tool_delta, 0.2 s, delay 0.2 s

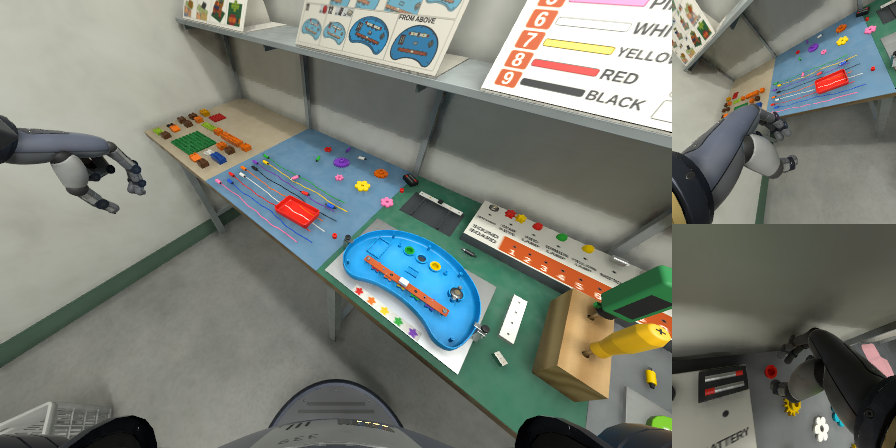R 891 479 138, 0 100 0, 98 0 18, 34, tips 15 23 125, 23 72 125, 6 71 125, -10 40 66, -21 39 60. L -361 263 293, 0 100 0, -25 0 -97, 31, tips 15 -23 125, 24 -69 126, 6 -70 126, -10 -41 65, -22 -39 59. Base. Head 0 49. Camera 531, 0 75 66, 100 0 0

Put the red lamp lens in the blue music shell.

R502504517500500513501t500500500i500500500m500500500r500500500l499500499 L500500500500500500499t500500500m500500500r500500499l500500500 B500500500 E500499
